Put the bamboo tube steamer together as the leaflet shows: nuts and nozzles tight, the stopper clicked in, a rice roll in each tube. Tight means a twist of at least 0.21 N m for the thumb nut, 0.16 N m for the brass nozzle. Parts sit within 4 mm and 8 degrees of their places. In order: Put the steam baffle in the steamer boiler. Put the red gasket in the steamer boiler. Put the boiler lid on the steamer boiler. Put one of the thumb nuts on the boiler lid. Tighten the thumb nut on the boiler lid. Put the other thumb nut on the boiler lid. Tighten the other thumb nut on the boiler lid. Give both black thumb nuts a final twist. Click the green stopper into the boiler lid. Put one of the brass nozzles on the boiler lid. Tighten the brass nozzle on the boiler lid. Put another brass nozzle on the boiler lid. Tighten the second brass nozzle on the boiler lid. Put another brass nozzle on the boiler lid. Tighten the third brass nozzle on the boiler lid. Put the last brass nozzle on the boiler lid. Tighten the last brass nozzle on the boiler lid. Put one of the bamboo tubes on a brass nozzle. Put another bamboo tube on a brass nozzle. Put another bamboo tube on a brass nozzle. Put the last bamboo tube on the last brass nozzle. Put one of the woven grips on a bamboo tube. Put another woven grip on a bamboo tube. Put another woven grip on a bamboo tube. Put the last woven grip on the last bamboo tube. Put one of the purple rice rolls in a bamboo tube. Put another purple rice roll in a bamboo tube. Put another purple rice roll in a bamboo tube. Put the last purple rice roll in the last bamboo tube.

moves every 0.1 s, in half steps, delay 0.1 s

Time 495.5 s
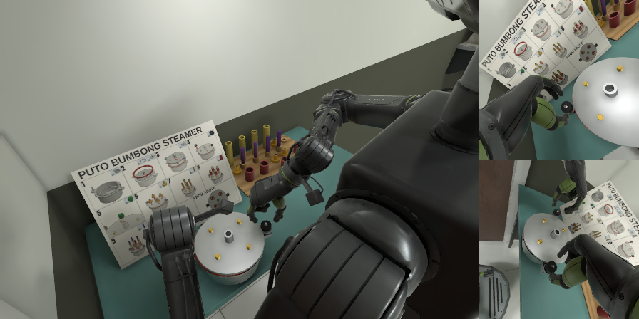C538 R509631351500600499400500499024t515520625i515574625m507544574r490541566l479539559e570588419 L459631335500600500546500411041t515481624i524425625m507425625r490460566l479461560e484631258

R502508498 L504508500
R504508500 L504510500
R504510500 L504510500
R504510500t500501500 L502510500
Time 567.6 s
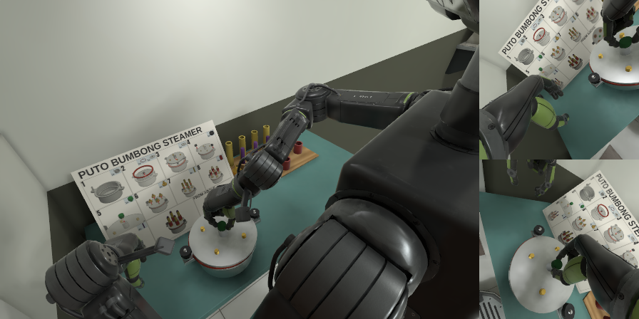C538 R480632347499600499403499525009t515531624i515565625m507545562r490543556l478542550e547577406 L438626315500600500536500407041t515481624i523425625m506425625r490460566l478461560e485633265

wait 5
R504496502
hold
hold
hold
R502498500
hold
hold
hold
hold
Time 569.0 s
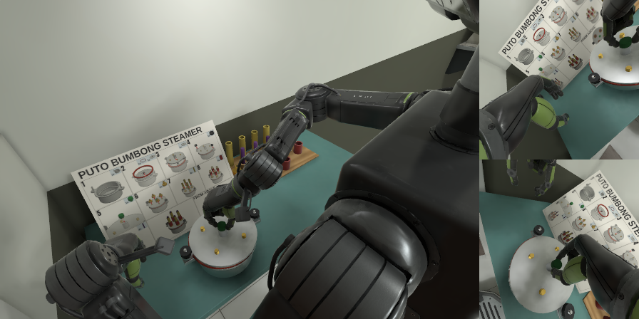C538 R480632347499600499403499525011t515530625i515566626m507545562r490543556l478542550e547577406 L438626315500600500536500407041t515481624i523425625m506425625r490460566l478461560e485633265

Rt500504499i501496499
Rt500501500i500500501
Rt500498500i500502500
Rt500496500i500504500
Rt500492500i500506500m500499503r500499502l500499501
Ri500505500m500499506r500496504l501498505
R504498500i500502500r500499505l500499504
Rt500499500m500500506r500499503l501499506
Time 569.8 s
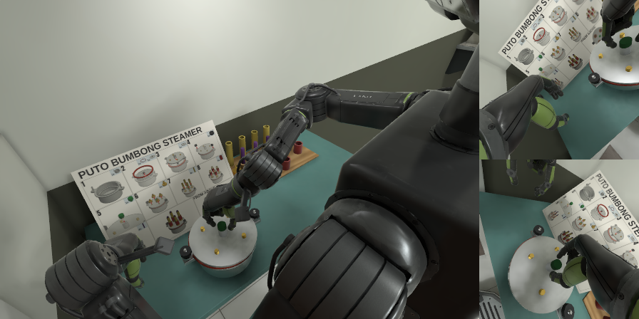C538 R480632347499600499403500525020t515523625i515571626m507544566r490541559l478540553e547577406 L438626315500600500536500407041t515481624i523425625m506425625r490460566l478461560e485633266

Rm500500506r500501505
Rl501499504
hold
Rm500500502r500500502
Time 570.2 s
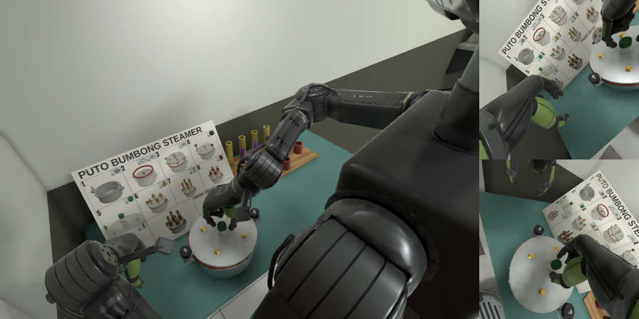C538 R480632347499600499403500525020t515522625i515571625m507544573r490541564l479539559e547577406 L438626315500600500536500407041t515481624i523425625m506425625r490460566l478461560e485633265

hold
R502492500r500499501
R504484500500502500500r500499501
R504474500500504500500
R504464500500506500500
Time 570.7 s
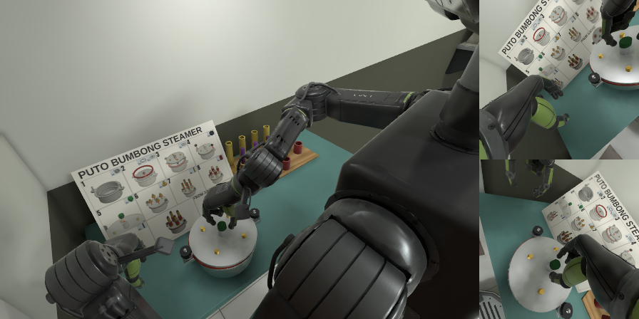C538 R481630348499600499404500526020t515522625i515571625m507544574r490540566l479539559e547576406 L438626315500600500536500407041t515481624i523425625m506425625r490460566l478461560e485633265

R506460508500510500500
R513460519500514500500
R522468535500520500500
R530476549500526500500
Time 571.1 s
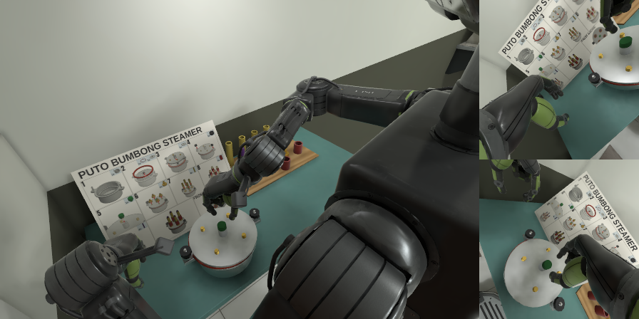C538 R482622350499600499406500534020t515522625i515571625m507544574r490540566l479539559e547572407 L438626315500600500536500407041t515481624i523425625m506425625r490460566l478461560e485633265

R537484560500532500500e527488527
R541490566500534500500
R543496568500534500500
R543498570500534500500
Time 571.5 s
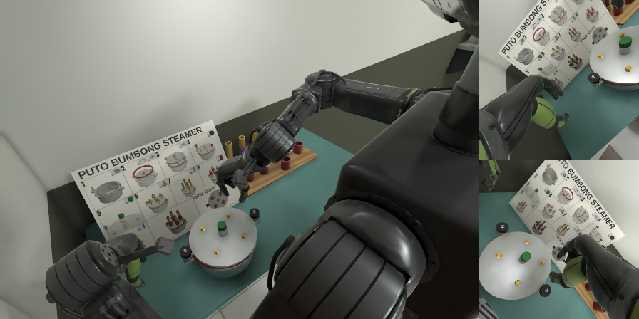C538 R490619363499600499417500556020t515522625i515571625m507544574r490540566l479539559e553571413 L438626315500600500536500407041t515481624i523425625m506425625r490460566l478461560e485633266

R543498572500534500500
R545496572500534500500e545496528
R545494570500534498500
R543494568502534498500
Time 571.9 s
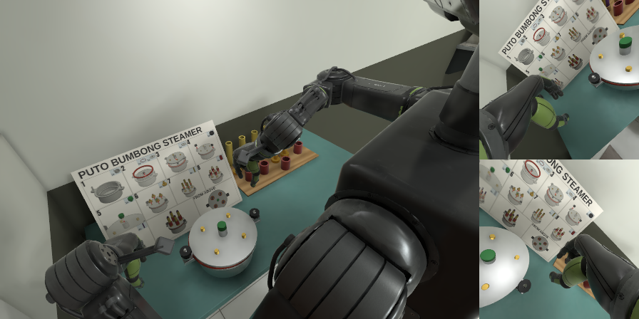C538 R499619379498600499434500575020t515522625i515571625m507544574r490540566l479539559e563571420 L438625315500600500536500407041t515481624i523425625m506425625r490460566l478461560e485633266

R545496568502532500500t500501500i500499500e545488522
R545494570500532500500e549468524
R543494572500534500500
R539496572500534500500
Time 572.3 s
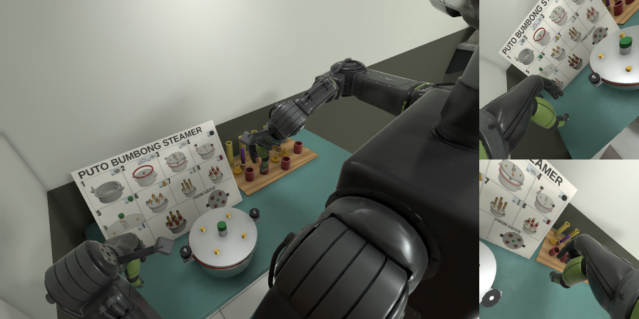C538 R508618394499600500454500589019t515523625i515571626m507544574r490540566l479539559e574568425 L438626315500600500536500407041t515481624i523425625m506425625r490460566l478461560e485633265

R535498572500534500500e543486514
R529502571500534498500e533472510
R527504569500534498500
R525506569500534500500
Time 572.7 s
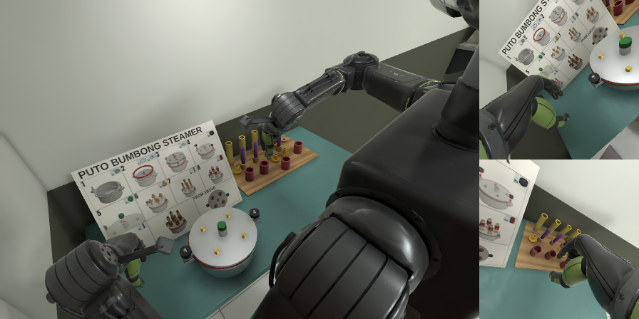C538 R515618410499600500478500598019t515523625i515570626m507544574r490540566l479539559e583564428 L438625315500600500536500407041t515481624i523425625m506425625r490460566l478461560e485633265

R527508571502534500500e528502507
R527508571502534500500
R523508569500532500500
R521508569500534500500
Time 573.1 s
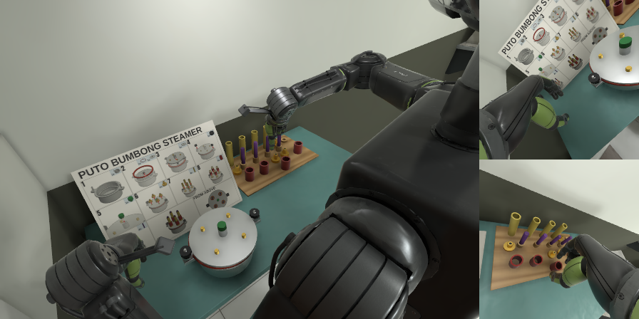C538 R520620425499600500504500600019t515523625i515570626m507544574r490540566l479539559e589565430 L438626315500600500536500407041t515481624i523425625m506425625r490460566l478461560e485633265

R521510569502534500500t500501500i500499500
R523512571502534500500
R523516565500532500500e508504502
R519520555500530502500 Le496502502
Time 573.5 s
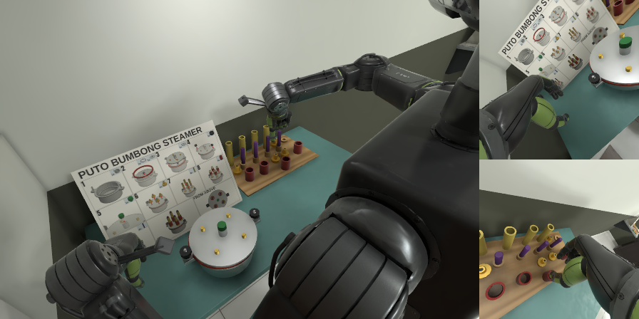C538 R524623441499600500529500596018t515524625i516570626m507544574r490540566l479539559e592567430 L438626315500600500536500407041t515481624i523425625m506425625r490460566l478461560e485633265

R514528541502522500500
R509536528502510500500
R507546514
R506546506
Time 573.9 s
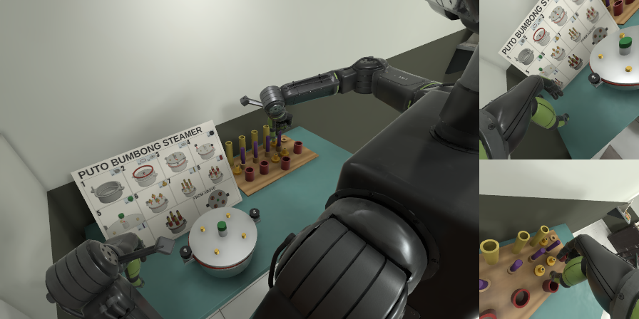C538 R527631449499600500541500591018t515524625i516570626m507544574r490540566l479539559e592569430 L438626315500600500536500407041t515481624i523425625m506425625r490460566l478461560e485633265

R504546502
R504544500
R502536500i500499500
R502524498
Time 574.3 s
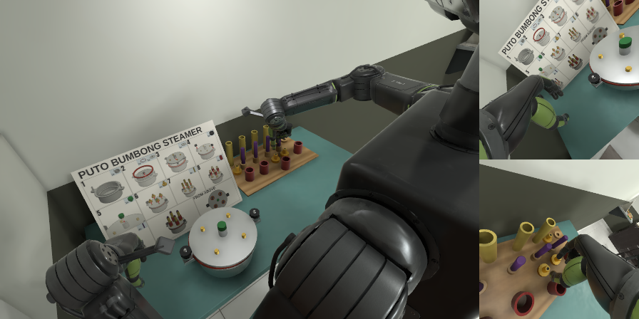C538 R527641449499600500541500591018t515524625i516570626m507544574r490540566l479539559e592574429 L438626315500600500536500407041t515481624i523425625m506425625r490460566l478461560e485633265

R500514498
hold
hold
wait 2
R502502498
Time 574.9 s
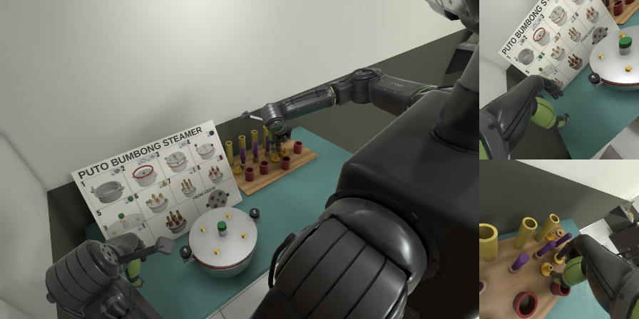C538 R527644449499600501540500591017t515524625i516569626m507544574r490540566l479539559e591576429 L438626315500600500536500407041t515481624i523425625m506425625r490460566l478461560e485633265

R504506498
R504512498
R504514498
R504516498
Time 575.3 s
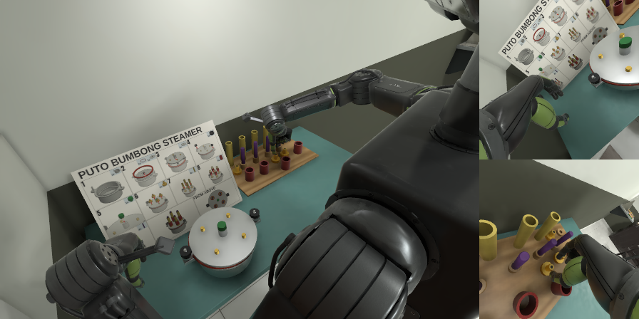C538 R527646449499600501541500591017t515524625i516569626m507544574r490540566l479539559e591577429 L438626315500600500536500407041t515481624i523425625m506425625r490460566l478461560e485633265

R504516498t500501500
R502518498
R502520498
R502518498e492504498
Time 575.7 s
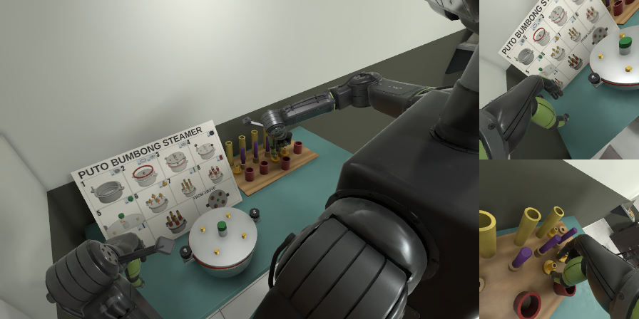C538 R527650449499600501540500591017t515525625i516569626m507544574r490540566l479539559e591579428 L438626315500600500536500407041t515481624i523425625m506425625r490460566l478461560e485633265

R502514500
R500510500
R502508500
hold
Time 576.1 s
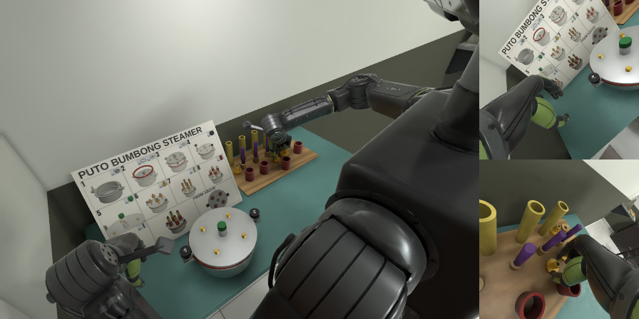C538 R527653449499600501541500591017t515525625i516569626m507544574r490540566l479539559e590580428 L438626315500600500536500407041t515481624i523425625m506425625r490460566l478461560e485633266

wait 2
Rt500503499i500497499
Rt500508498i500493498m500500498r500500498l500500499
Rt500502500i500498500m499500500r500501500l500500501
Rt500504499i500496499m500500499r500500499l500500499
Rt501507499i501494499m500500497r500500497l500500497
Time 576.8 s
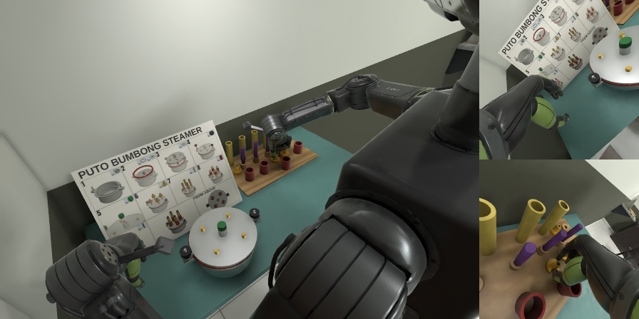C538 R527654449499600501540500591009t515530623i516564624m506544573r490540565l479539559e590580428 L438626315500600500536500407041t515481624i523425625m506425625r490460566l478461560e485633266

Rt500499500i500501500m500500501r500500501l500500501
Rt500502500i500499500m500499500r500500501l500500501
Rt500505499i500495499m500500498r500501498l500501499
Rt501508498i501492498m500500497r500500497l501500497
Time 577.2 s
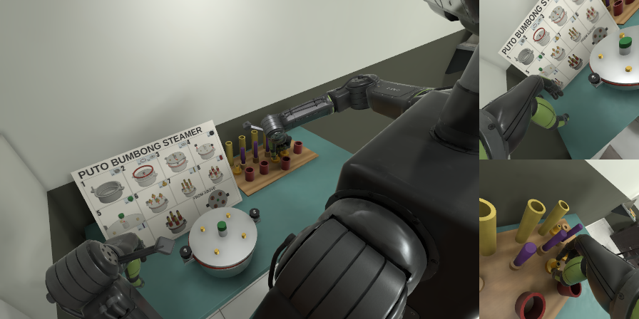C538 R527654449499600501541500591007t516531623i516563624m506543573r490540565l479539559e590580428 L438626315500600500536500407041t515481624i523425625m506425625r490460566l478461560e485633266

Rt501508498i501493498m500500497r500500497l501500497
Rt500508498i501493498m500500497r500500497l501501498
Rm500500497l500500498
Rm500500497r500500497l500500498
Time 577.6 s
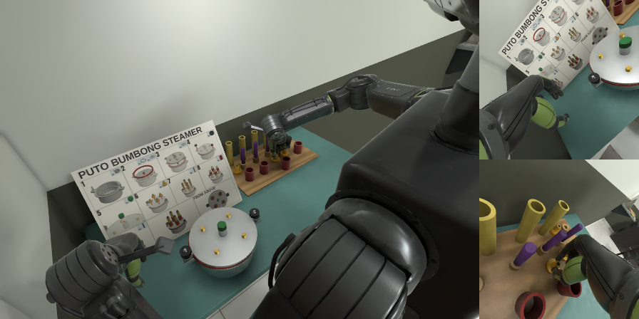C538 R527654449499600501541500591004t516533623i516561624m507544569r490541561l479540555e590580428 L438626315500600500536500407041t515481624i523425625m506425625r490460566l478461560e485633266

Rm500500497r500501497l500500498
Rm500500497l500501498
R502492498
R502480498m500501498r499501498l500501498
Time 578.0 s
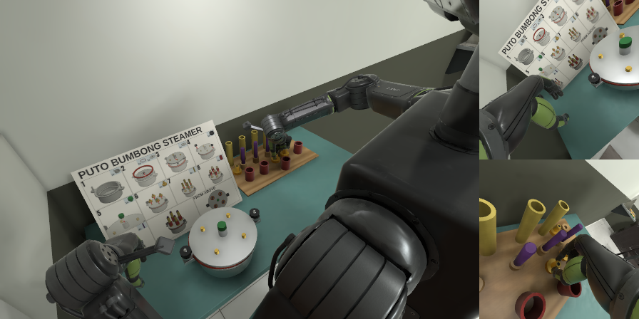C538 R527653449499600501541500591004t515533623i516561624m507544565r490541558l479541553e590580428 L438626315500600500536500407041t515481624i523425625m506425625r490460566l478461560e485633266

R502464500
R502454502
R502444500
R500438498
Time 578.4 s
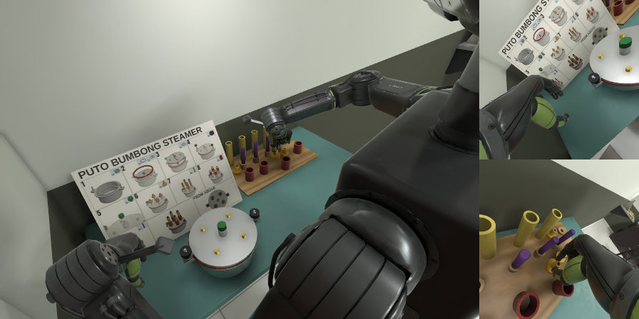C538 R527646449499600501541500591005t515534623i516561624m507545563r490542556l478541551e591578429 L438626315500600500536500407041t515481624i523425625m506425625r490460566l478461560e485633266

R500434498e500466504
R500434496
R497436488500498500500
R493444476500494500500
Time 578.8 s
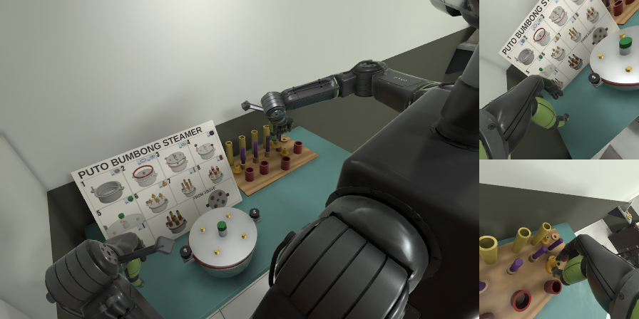C538 R527632449499600501540500591005t515534623i516561624m507545563r490542556l478541551e592571430 L438625315500600500536500407041t515481624i523425625m506425625r490460566l478461560e485633265

R488454467500484500500
R486468457500474500500
R484476451500468500500
R483484445500466500500e496486500
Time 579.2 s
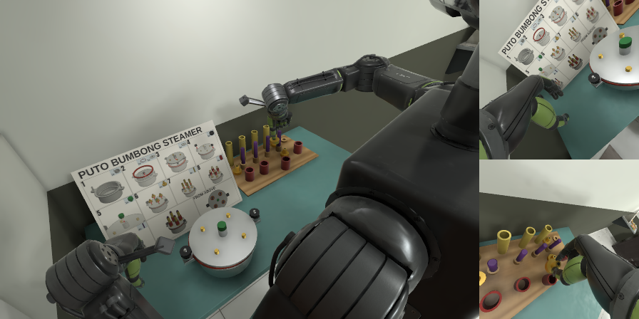C538 R524624441499600501527499596005t515534623i516561624m507545563r490542556l478541551e593567430 L438626315500600500536500407041t515481624i523425625m506425625r490460566l478461560e486633265

R481490439500466500500
R479490439500466500500
R477490439498466500500
R477490441498466500500t502508498i501492498m500500499r500501499
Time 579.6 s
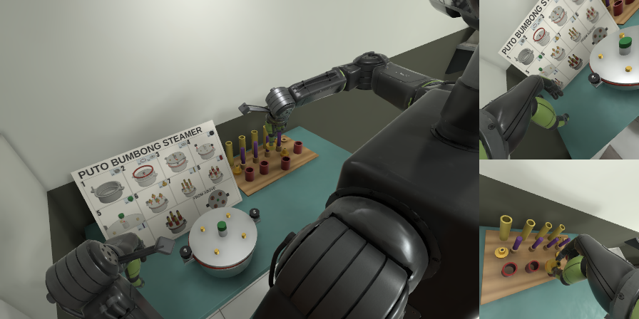C538 R519622428499600501502499600005t515534623i516561624m507545563r490542556l478541551e591565430 L438626315500600500536500407041t515481624i523425625m506425625r490460566l478461560e485633265

R479490441500466500500
R481490441500466500500e482492497
R481492441500466500500
R479492441500466500500
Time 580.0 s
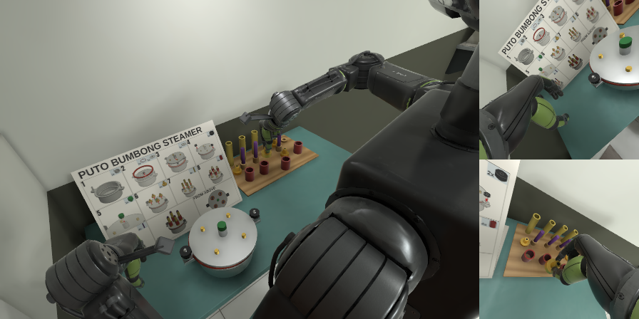C538 R514621415499600500476499597004t516534623i516561624m507545563r490543556l478541551e587565429 L438626315500600500536500407041t515481624i523425625m506425625r490460566l478461560e485633265

R477492441500466500500
R477490441498466500500e476492495
R477490445498466502500
R480492449500466502500
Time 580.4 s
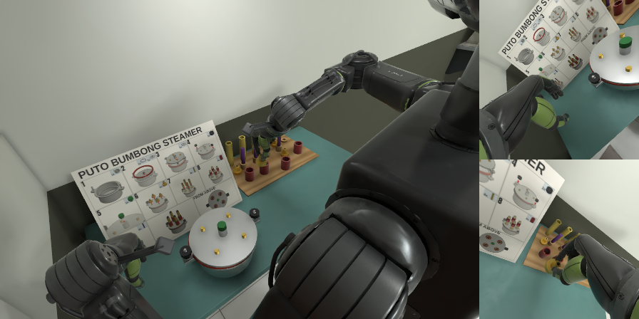C538 R509619403499600500452500588004t516534623i516561624m507545563r490543556l478541551e582564428 L438626315500600500536500407041t515481624i523425625m506425625r490460566l478461560e485633265

R482494451500466500500
R480496451500464500500
R478496451500466500500e480496493
R478498451498466500500
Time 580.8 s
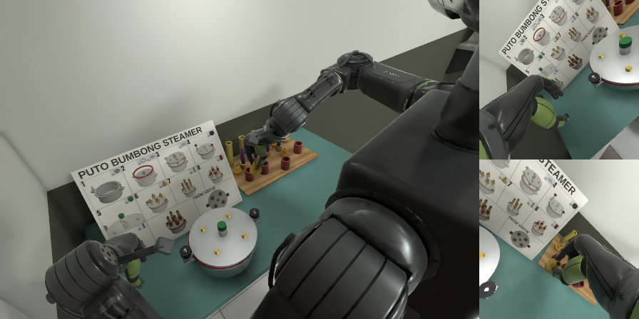C538 R504619392499600500431499573004t516534623i516561624m507545563r490543556l478541551e578563427 L438626315500600500536500407041t515481624i523425625m506425625r490460566l478461560e485633265

R480498453498466500500
R478496455500466502500
R478498453500466502500e478496491
R478500451500466500500
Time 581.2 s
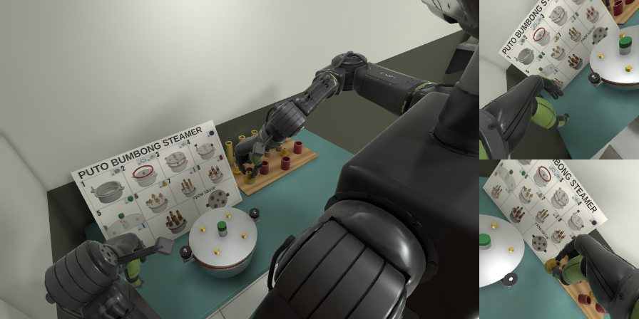C538 R499619382499600500415500553004t516534623i516561624m507545563r490543556l478541551e573563425 L438626315500600500536500407041t515481624i523425625m506425625r490460566l478461560e484634266

R478502453500466500500
R478506457498466500500
R478504461498468502500
R480504465498468502500
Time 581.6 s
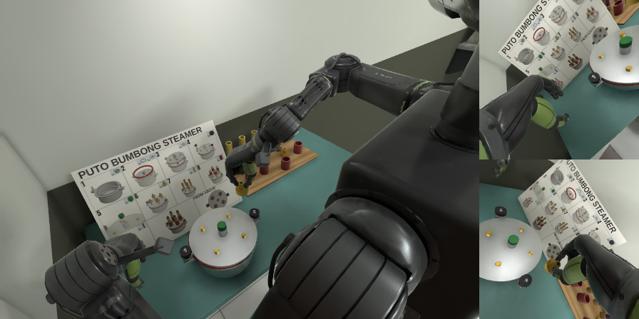C538 R493620372500600499405500530004t516534623i516561624m507545563r490543556l478541551e568563423 L438626315500600500536500407041t515481624i523425625m506425625r490460566l478461560e485633265

R483508471500476502500
R483510475500486500500e477502489
R483514477500494500500
R483516481500496502500
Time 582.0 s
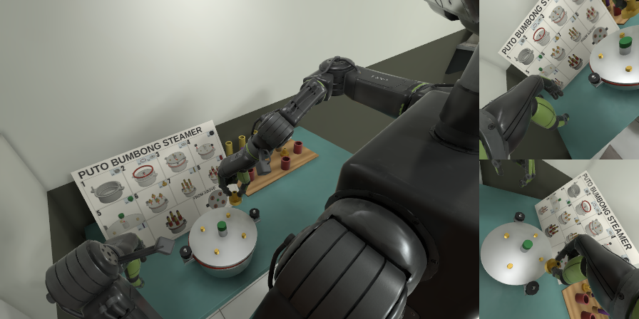C538 R489622366500600499401500515004t516534623i516561624m507545563r490543556l478541551e564564421 L438626315500600500536500407041t515481624i523425625m506425625r490460566l478461560e485633266

R483518485
R485518489500496500500
R490514490
R492510490
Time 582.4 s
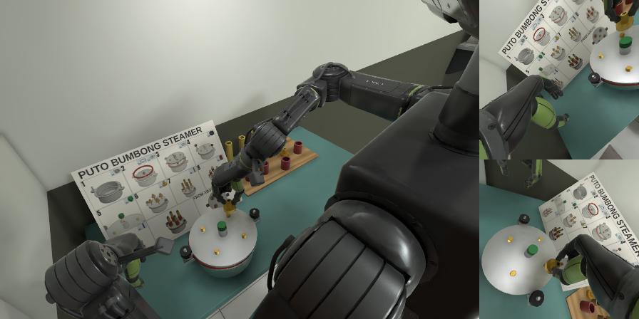C538 R485627363500600499401500512004t516534623i516561624m507545563r490543556l478541551e560567418 L438626315500600500536500407041t515481624i523425625m506425625r490460566l478461560e484633266

R496506494500498502500
hold
hold
hold
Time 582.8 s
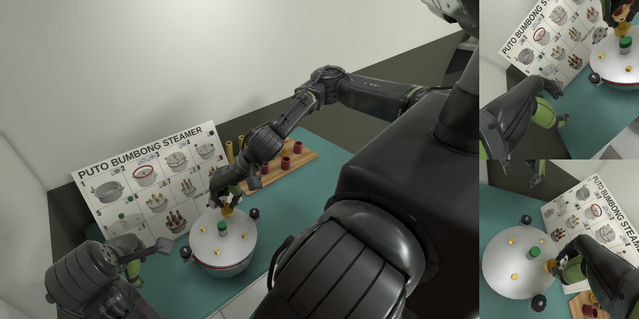C538 R483628362499600500401500511004t516534623i516561624m507545563r490543556l478541551e558569417 L438626315500600500536500407041t515481624i523425625m506425625r490460566l478461560e484633266

R502500500
R500502498
R500504498
R500506500
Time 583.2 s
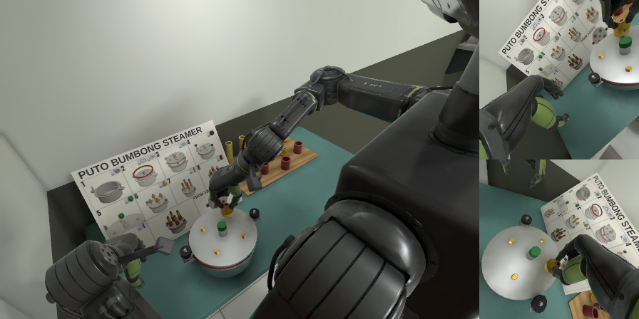C538 R483629362499600499401499511004t516534623i516561624m507545563r490543556l478541551e558569417 L438626315500600500536500407041t515481624i523425625m506425625r490460566l478461560e484633266

R500506500
R502504498
R502502498
R502502500t500508498i501491498
